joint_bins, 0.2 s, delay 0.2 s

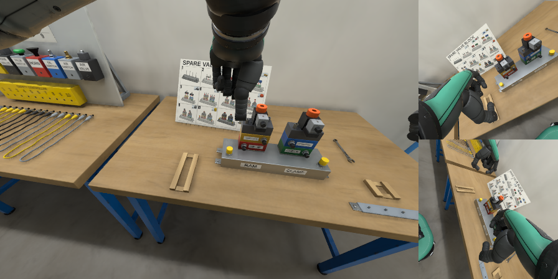R joints 90 132 -38 135 138 -77 -14, 271 -334 295, -1 1 -100, 87 50 0, 23, tips 17 21 106, 17 73 107, 6 43 74, -10 40 66, -22 39 60. L joints 119 13 -71 105 77 -98 75, 422 -99 291, -4 -3 -100, -96 26 3, 23, tips 17 -21 107, 17 -73 108, 6 -44 74, -10 -40 66, -21 -39 59. Torso joints 176. Base. Camera 183 -11 429, 76 -10 -65, -11 -99 2

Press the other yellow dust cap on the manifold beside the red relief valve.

done
